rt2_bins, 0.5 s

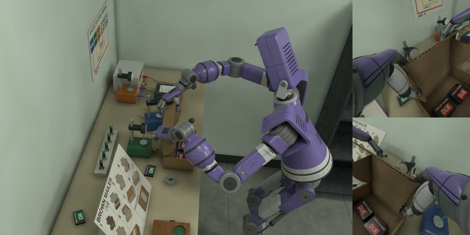R 616 6 189, -9 36 -93, 85 51 11, 60, tips 14 9 124, 21 84 125, 4 84 126, -13 85 122. L 577 203 189, 5 -37 -93, -98 16 -12, 60, tips 15 -9 124, 21 -84 125, 4 -84 125, -12 -85 121. Base. Camera 216 1538 1425, 18 -76 -62, -96 -27 5

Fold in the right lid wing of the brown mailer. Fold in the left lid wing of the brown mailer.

0 100 129 116 137 111 142 96 129 128 129 128 128 128 128 128 128 128 128 128 103 120 115 126 108 112 97 128 128 128 128 128 128 128 128 128 128 128 128 128 128 128
